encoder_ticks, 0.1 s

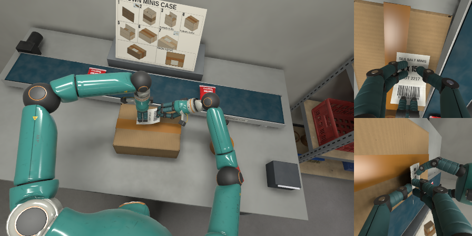R joints 81 25 -24 69 92 -87 -57, 561 58 940, -18 78 -59, -13 58 80, 0, tips 0 -9 145, 12 4 147, -12 4 147. L joints 116 56 -86 90 -78 83 76, 545 130 922, 0 -1 -100, 95 31 0, 16, tips 0 16 143, 12 -18 145, -12 -17 145. Torso joints 416. Base. Camera 139 -43 1745, 47 3 -88, 27 -96 11
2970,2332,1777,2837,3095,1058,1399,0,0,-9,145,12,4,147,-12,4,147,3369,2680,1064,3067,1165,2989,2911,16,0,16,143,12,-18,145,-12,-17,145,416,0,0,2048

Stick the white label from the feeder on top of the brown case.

2972,2333,1773,2836,3091,1056,1400,0,0,2,140,12,-3,144,-12,-3,144,3356,2674,1060,3069,1153,2974,2915,23,0,21,146,12,-20,147,-12,-20,147,416,0,0,2048
